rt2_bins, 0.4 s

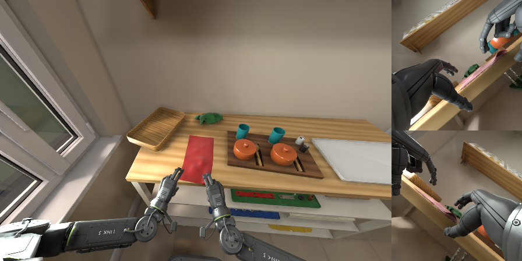R 402 -22 872, 78 25 -58, 55 18 82, 56, tips 13 5 104, 20 74 105, 5 74 105, -9 34 55, -18 33 50. L 411 99 872, 77 -25 -59, -56 18 -81, 77, tips 13 6 105, 20 -84 105, 5 -84 105, -8 -34 55, -18 -33 50. Base. Head 4 42. Camera 135 6 1416, 74 5 -67, 7 -100 0

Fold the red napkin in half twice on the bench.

0 128 128 128 128 128 128 75 128 128 128 128 128 128 128 128 128 128 128 128 128 128 128 128 128 125 128 126 128 10 128 128 128 128 128 128 128 128 128 128 128 128 128 128 128 128 128 128 128 128
